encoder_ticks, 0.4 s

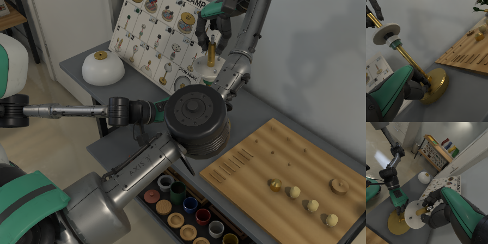R joints 120 20 -87 38 129 -96 -63, 609 -115 270, 0 -1 -100, -1 100 -1, 17, tips 14 31 124, 24 63 125, 6 63 125, -10 41 61, -22 40 55. L joints 54 20 -62 105 2 -55 50, 566 -94 20, 46 -24 -86, -76 39 -52, 0, tips 10 -55 119, 17 -59 128, 6 -45 70, -10 -42 61, -21 -40 56. Torso joints 201. Base. Camera -13 -540 770, 55 45 -71, 64 -77 1
3409,2275,1053,2481,3516,960,1330,17,14,31,124,24,63,125,6,63,125,-10,41,61,-22,40,55,2666,2275,1339,3244,2072,1418,2616,0,10,-55,119,17,-59,128,6,-45,70,-10,-42,61,-21,-40,56,201,0,0,2048

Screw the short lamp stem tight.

3410,2262,1052,2457,3514,953,1323,18,15,31,124,24,63,125,6,64,125,-10,41,65,-21,39,59,2662,2271,1331,3220,2081,1421,2613,0,16,-48,122,18,-42,122,7,-44,69,-10,-41,61,-21,-40,56,200,0,0,2048
